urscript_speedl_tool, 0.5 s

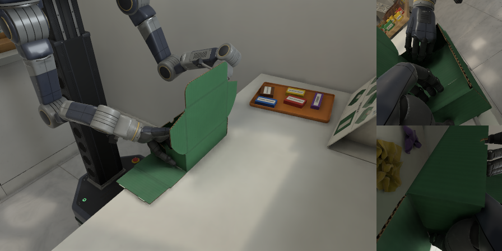R -64 547 601, 56 65 -51, 67 1 74, 0, tips 14 38 125, 20 51 124, 4 51 126, -12 52 122, -28 51 110. L 33 519 783, -8 99 -11, 59 13 80, 47, tips 15 -18 124, 21 -79 125, 4 -81 125, -13 -77 122, -27 -77 109. Base. Camera 565, -2 57 82, 100 4 0

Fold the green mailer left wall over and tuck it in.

speedl(in_tool([0.000, 0.000, 0.000, 0.00, 0.00, 0.00]), a=5) # right
rq_move(255) # right
set_thumb([0.000, 0.000, 0.000]) # right
set_index([0.000, 0.000, 0.000]) # right
set_middle([0.000, 0.000, 0.000]) # right
set_ring([0.000, 0.000, 0.000]) # right
set_little([0.000, 0.000, 0.000]) # right
speedl(in_tool([-0.001, -0.001, 0.012, -0.22, 0.00, 0.04]), a=5) # left
rq_move(186) # left
set_thumb([0.000, -0.011, -0.002]) # left
set_index([0.000, 0.006, 0.000]) # left
set_middle([0.000, 0.007, 0.000]) # left
set_ring([0.000, 0.005, 0.000]) # left
set_little([0.000, 0.010, 0.000]) # left
set_base([0.000, 0.000, 0.000])
